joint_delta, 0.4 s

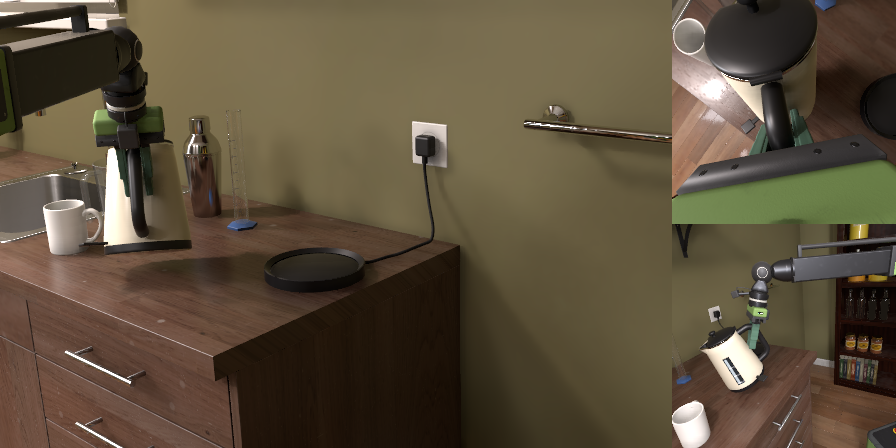R joints -79 305 5 -73 -16, 194 888 1084, -2 29 -96, 100 8 0, 24. Torso joints 830. Camera 488 -628 1456, 3 96 -29, 100 -4 -5

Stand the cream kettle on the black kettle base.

R503474518574489476
